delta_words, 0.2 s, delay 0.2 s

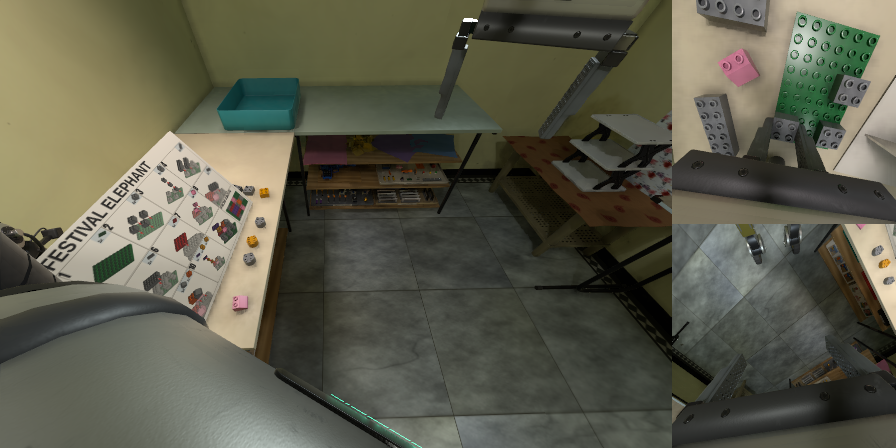R 193 125 278, 0 100 0, -91 0 42, 110. L -618 534 229, 0 100 0, 100 0 5, 30. Base. Head 25 50. Camera 1345, 0 77 64, 100 0 0

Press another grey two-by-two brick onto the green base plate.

R right 0 L right 2 down 8 tipaway 0 close 30 B500500500
